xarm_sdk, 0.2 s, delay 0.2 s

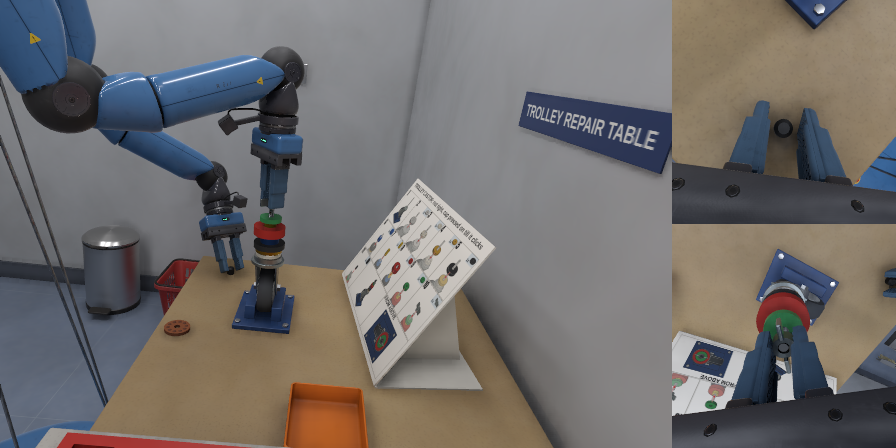R 511 -31 253, 1 0 -100, -42 91 0, 18. L 451 177 21, 24 -52 -82, -91 -42 0, 28. Base. Camera 420 -837 499, 24 91 -33, 97 -22 12
right.set_servo_cartesian([511.2, -30.8, 252.6, -180.0, 0.3, -154.9])
right.set_gripper_position(163)
left.set_servo_cartesian([451.4, 177.1, 20.9, 180.0, -35.1, -64.9])
left.set_gripper_position(253)
base.move(0.0, 0.0, 0.0)

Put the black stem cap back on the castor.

right.set_servo_cartesian([510.4, -31.6, 239.5, -180.3, -0.1, -154.9])
right.set_gripper_position(435)
left.set_servo_cartesian([451.0, 177.3, 19.0, 180.0, -35.1, -64.9])
left.set_gripper_position(0)
